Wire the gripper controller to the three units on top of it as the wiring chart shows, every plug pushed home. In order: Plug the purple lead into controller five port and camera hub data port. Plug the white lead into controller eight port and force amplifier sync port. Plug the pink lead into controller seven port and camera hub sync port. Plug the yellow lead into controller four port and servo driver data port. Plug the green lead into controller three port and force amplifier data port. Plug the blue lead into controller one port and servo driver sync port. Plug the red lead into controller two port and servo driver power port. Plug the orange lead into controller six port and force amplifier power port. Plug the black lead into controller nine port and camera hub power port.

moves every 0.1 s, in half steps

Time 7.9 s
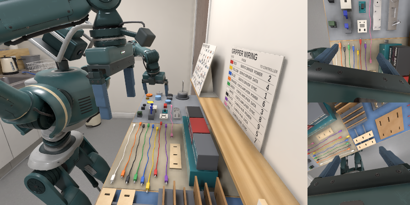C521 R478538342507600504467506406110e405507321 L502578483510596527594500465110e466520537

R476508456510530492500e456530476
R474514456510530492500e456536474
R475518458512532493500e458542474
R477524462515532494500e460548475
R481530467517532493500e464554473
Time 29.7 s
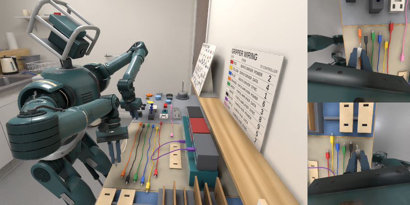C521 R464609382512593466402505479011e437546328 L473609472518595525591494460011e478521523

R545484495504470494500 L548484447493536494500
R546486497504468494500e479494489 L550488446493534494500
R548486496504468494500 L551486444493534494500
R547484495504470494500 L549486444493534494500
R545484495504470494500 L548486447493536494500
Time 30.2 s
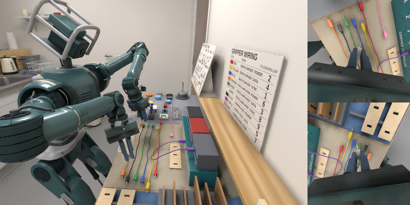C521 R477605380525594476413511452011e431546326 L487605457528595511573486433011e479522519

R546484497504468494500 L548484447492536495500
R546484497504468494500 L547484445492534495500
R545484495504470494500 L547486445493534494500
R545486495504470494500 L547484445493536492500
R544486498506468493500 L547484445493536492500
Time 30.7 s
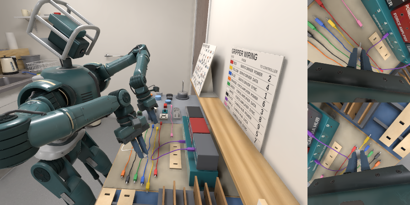C521 R490600379535593488432517429011e427547324 L500601441534594494545478414011e481525516

R544484498506468493500 L547484445493534494500e506512487
R543484496504468494500 L545484446492534495500e506514487
R543484496504470494500 L545486446492536495500
R544484498504470494500 L546484448493534494500
R544484498504468494500e503492503 L545486446493534494500
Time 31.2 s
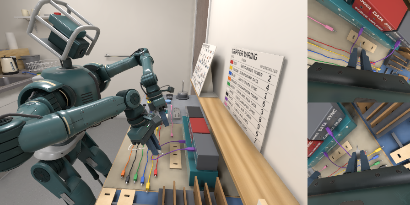C521 R502596379541591504457524413011e425548323 L513597426534591476513470405011e483530512

R547486499504468494500e508492503 L545492446493532494500
R546488502504470494500 L544502453493526494500
R545494504504470494500 L541516463496518495500
R543498507502474495500 L538528470497510499500
R534498506503480497500 L528528478499506498500
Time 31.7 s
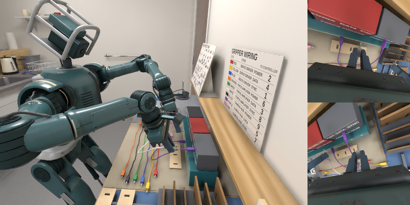C521 R513594379542589519482528406011e430548325 L524598415531589466492466406011e486539504

R521500505501486497500 L517520489499502498500
R510500503 L507510497
hold
hold
hold
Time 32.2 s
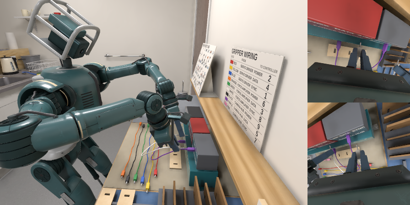C521 R517594380542588523491529405011e432548325 L528602413531588465491466406011e487541503

R503510503
R505522507 L500500500
R507538508
R507550508
R504558511
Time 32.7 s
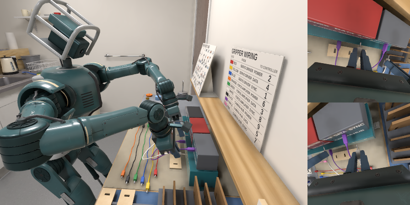C521 R519603382541588523491529405011e434550326 L528602413531588465491466406011e487541503

R502558516
R504554526
R504548533e524510512
R503538529e519504510
R501526519e514504508
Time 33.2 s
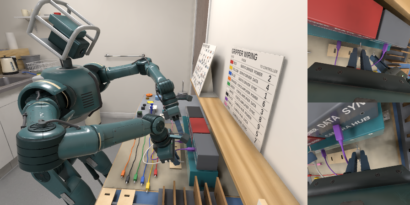C521 R520616389542588523491529405011e439554329 L528602413531588465491466406011e487541503

R502512510e505502502
hold
hold
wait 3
R501500497
hold
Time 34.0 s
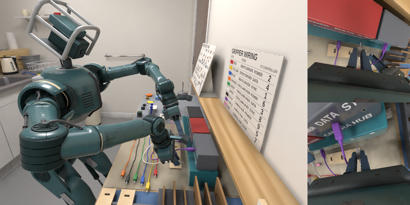C521 R520617390542588523491529405011e440554329 L528602413531588465491466406011e487541503

hold
hold
R509500501 L508500499
R517500500 L516500498
R517500500 L518502497
R517500500 L518502497
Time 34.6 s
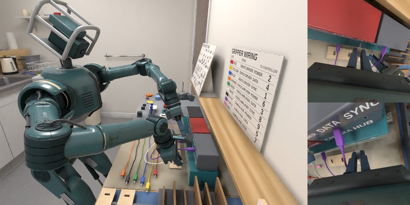C521 R523617389541588523491529405011e442554330 L530602412531588465491466406011e487543501

R521500498 L521500498
R525500497 L525500499
R529500497502500499500 L531500497
R529500497 L527500498
R526500496 L527502498
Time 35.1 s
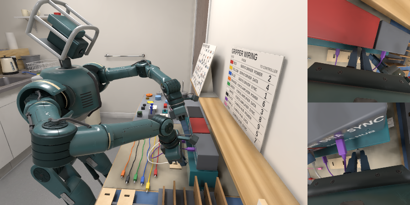C521 R527617389540589523491529405011e445555332 L534602412530589465491466406011e487545499

hold
hold
R508500499 L506502500
R498502501 L497502499
R496502501 L496502500
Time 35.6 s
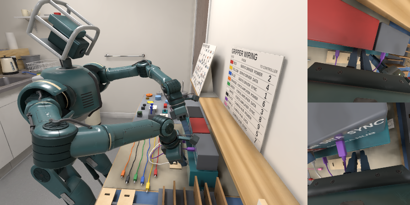C521 R527617389541588524491530405011e444555332 L534602412531588465491466406011e487544500

hold
hold
R500502500500500500510 L500502500501500502510
R501502497500500500507 L502502499501500502507
hold
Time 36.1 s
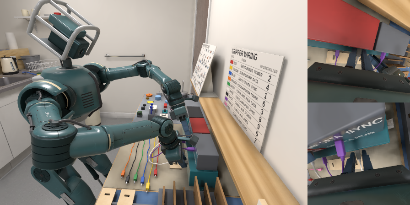C521 R527618389542588524491530405018e444555332 L534602412531588465491466406018e487544499

R502498499
hold
hold
hold
hold
R493492498 L495492504
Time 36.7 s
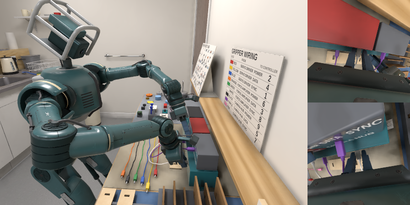C521 R527617389542588524491530405018e444555332 L534602412531588465491466406018e487544499

R486482497 L490484508500498500500
R475464490498504501500 L485476510500494500500
R464444486499510503500 L482472514503490501500
R460428481498516505500e466466483 L485476517505482502500
R459424482498522505500 L490480519506474504500
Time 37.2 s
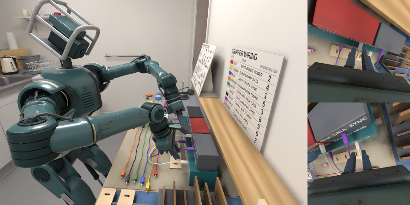C521 R518603385542589518481528406018e437550328 L531596416533590471502468405018e486539502

R467436493498524505500 L494486534505470507500
R479454506498526505500 L498490555505470507500
R493474526496526506500 L501496581506470504500e494472545
R501492542496526506500 L502498598506470504500e492470561
R506500549498526505500 L503496606507470506500
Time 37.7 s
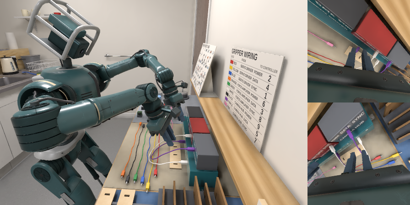C521 R515594391541591505457524413018e440543331 L530594436536592485531473409018e484532511

R507504551498526505500 L502496611507470506500
R509504550498526505500 L502498611507470506500
R507502551498524505500 L503498608506470504500
R507502551498524505500 L502498609507470506500
R506502549498526505500 L502496609507470506500e477488556
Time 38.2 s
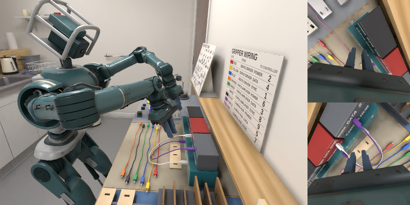C521 R517595405536593494436520425018e454539344 L531593466533594500557480420018e480528530

R506502549498526505500e543480561 L502498609507468506500
R507500551498526505500 L502498609506470504500
R507502551498526505500 L502496609506470504500
R507502551498524505500 L502496611507468506500
R507502551498524505500 L502498609507470506500
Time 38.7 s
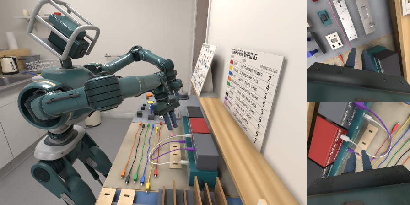C521 R519595419529594483419515443018e465535361 L531592497526595514579488440018e472528546

R507502551498526505500 L501498607508470505500e472500543
R507502551498526505500 L500496610508470505500e472500539
R506502549498526505500 L500496610506470504500e472504539
R507502551496524506500 L502496609506468504500
R506500554497524503500 L501496607507468506500
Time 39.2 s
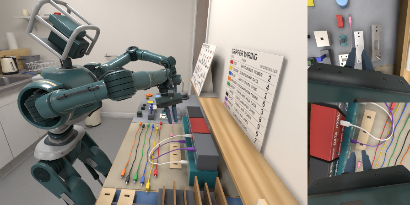C521 R520596433519595474407509464018e472535380 L531591527515595526593494465018e465529558

R505502552497526503500 L501496607507470506500
R506504549498526505500 L498498606506470504500e482526531
R505510547498524505500 L498508595506474504500
R505522545497524503500 L499526580506478504500
R504542537497526503500 L501550551505484502500
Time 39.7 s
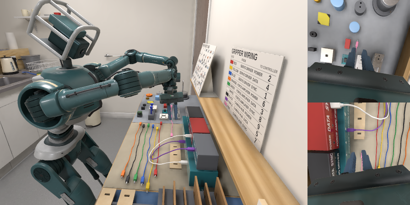C521 R522600446508595469401504488018e475540399 L531594552504594533599500489018e460535565

R503558529498526505500 L501574530503492501500
R502568523498524505500 L501588513e509542507
R502568521497522503500 L501588502e510544505
R499552515499516503500 L501568497
R501534508500510500500 L502544499
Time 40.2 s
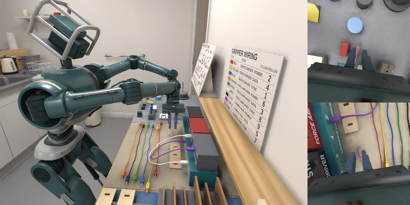C521 R522615452497594466400500508018e475552413 L531614554503594534600501491018e463545566

R501516504500504500500 L500520500
hold
R498500501500500500500 L500500500
R500500500
L499502498500498500500
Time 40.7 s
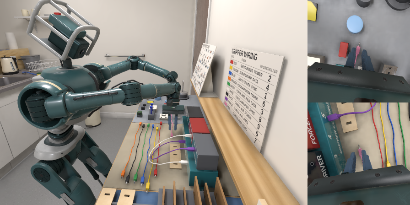C521 R522617452497594466400500510018e475554414 L531617554503594534600500491018e463546566

R498508501 L499508498
R496518501 L499516498
R498526501500502500500 L502524499
R498530501 L502530499
R498530501 L500530500
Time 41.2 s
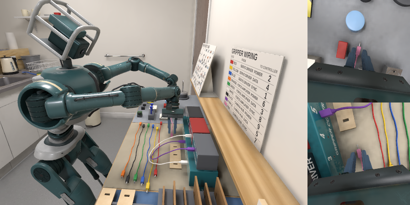C521 R521623453496594466401500510018e475556414 L531623554503594534600500492018e464547565

R500524500 L500526500
R500518500 L500518500
R500512500 L500512500
R500506500
hold
hold
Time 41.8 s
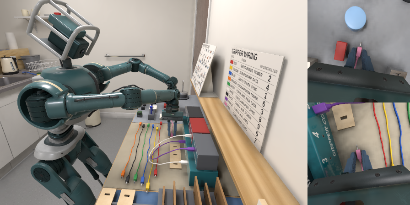C521 R521626453496594466401500511018e475559415 L531626554503594534600500491018e465549565

R500502500500500500482 L500502500500498500482
R500500500
L502500499
L502500499
hold
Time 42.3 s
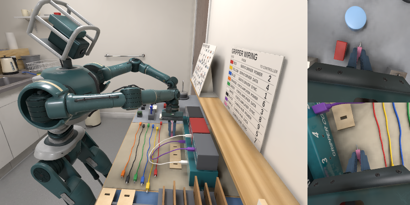C521 R521626453496594466401500511011e475559415 L531626554502594534600500492011e465549565

hold
hold
hold
R501488502 L499488498
R501472504500498500500 L499472498
R500446506501490497500 L500446496
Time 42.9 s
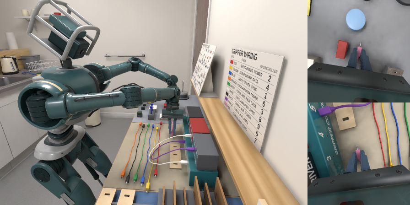C521 R521623453497594466401500510011e475557415 L531623554503594534600500492011e464548565

R500424506503484497500 L500424494
R502408506503480497500 L499408492
R503404503503476497500 L498404488500502500500e489462500
R502416489504472494500 L495418472500508500500e493462494
R500436468504472494500 L496436452497514499500
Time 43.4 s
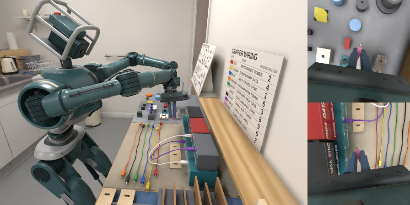C521 R522598452509595470401506486011e475542408 L530599549505594534599499488011e462539565

R497462443505472496500 L497460426497522497500
R494482425505472496500 L496482407497528497500
R495494414505472496500 L494494397494532496500
R493496410505472496500 L494498391494534496500
R493498410504472494500 L492498391494534496500e523486470
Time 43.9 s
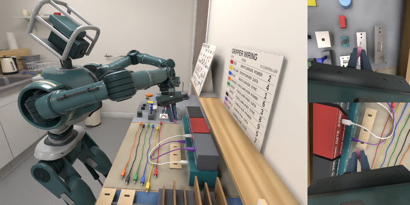C521 R521594430521595479409511460011e472535380 L529594522517595527592495461011e465536560

R493498410504472494500 L492498391494534496500e525484465
R493498410505472496500 L492498391494534496500e526488462
R494498412505472496500 L492500391494534496500e527492459
R495498420504472494500 L494498391492534497500e526492458
R495498431502474495500 L492498391494532496500
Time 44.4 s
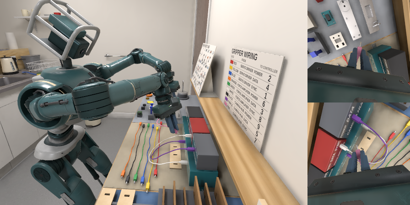C521 R519594409530595489422518440011e461537352 L527594495526595515576489436011e473532549

R497498443502474495500 L492498391494534496500
R499500453504472494500e456510448 L493500389493534494500
R499502460504472494500 L494500391493534494500
R500500461504472494500 L492500391494534496500
R500502461505472496500 L490502392494534496500
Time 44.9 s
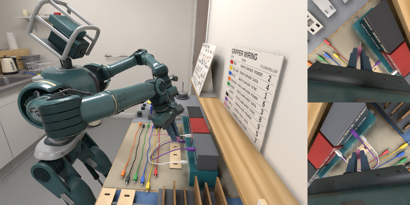C521 R519594394536593503444524421011e449541338 L525594461533594499548482414011e480532533

R500500461505472496500 L491500390494534496500e520502434
R498500462504472494500 L491500390494534496500e517504433
R498500462504472494500 L490500390493534494500e514506432
R498502462504472494500 L490500392493534494500
R500500461504472494500 L490500392494534496500
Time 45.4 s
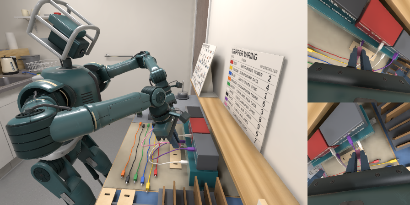C521 R518594384538591517469530410011e438546329 L522594431535592483517476405011e485534514

R500500461504472494500 L490500392494532496500
R499502464504474494500 L491504394493532494500
R501506470504478494500 L493516410494528496500
R507510480503482497500 L497532432495520498500
R514518492 L502554456497512497500
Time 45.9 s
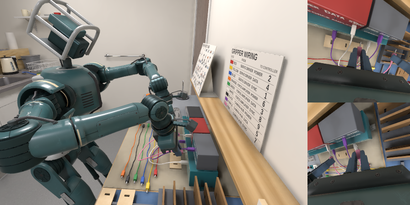C521 R519595376537588528490534407011e431550325 L520599406532590470493471405011e486541496

R518524502500496500500 L503572475
R519524505 L504572483500502500500
R520522507 L502568484
R515518505 L501550485
R510512505 L498532490
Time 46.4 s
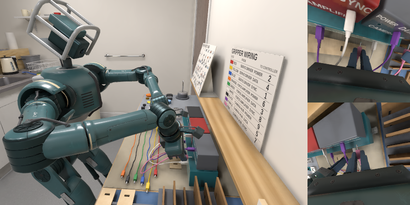C521 R524602377537588529491534407011e436552327 L521616402531590470491471405011e486551490

L499514496
R500502500
hold
hold
R508500499 L508498499
R516500498 L516498498
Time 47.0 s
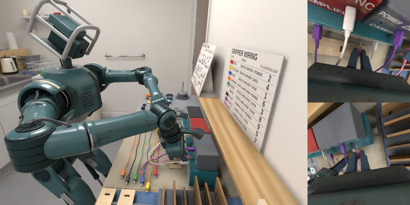C521 R525602377537588529490534407011e437552327 L521617401531590470491471405011e486552489

R517500500500498500500 L519500499
R517500500 L517500500
R521500498 L518500497497500499500
R526500496 L525500499
R529500497 L531500497499500498500
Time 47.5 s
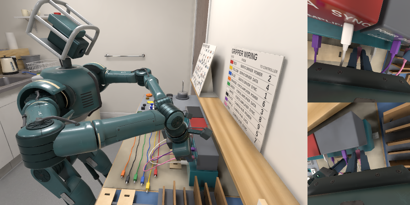C521 R530602377536589529491534406011e441552330 L526617401531590469491471405011e485554488

R529500497 L531500497
R527502498500502496500
L521500498
hold
hold
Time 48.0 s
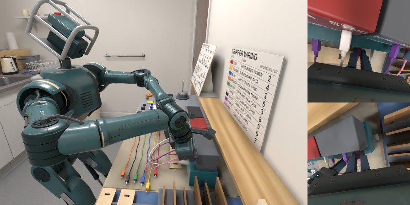C521 R531602377535589529491534406011e443552331 L527617401530591470491471405011e485555486

R506502500e495490498 L508500499
R498502501e486490492 L500502500
R496502501e492498495 L498502501
Re497504497 L498500501
hold
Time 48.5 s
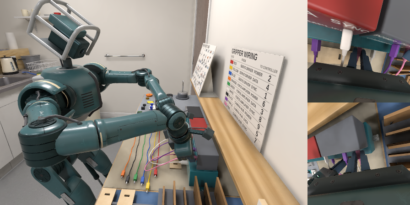C521 R531602377538588529491534407011e441551330 L527617401532590469491470405011e486554488

hold
hold
hold
R498502501501500502510 L501500502500500500510
R500502500501500502507 L503500501501500502507
R504498499 L503500501
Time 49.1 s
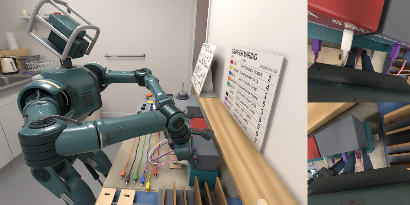C521 R531602377537588529491535407018e441552330 L528617401531590469491471405018e485554488

L500500500500500500500
hold
hold
hold
hold
R493494498 L494492502
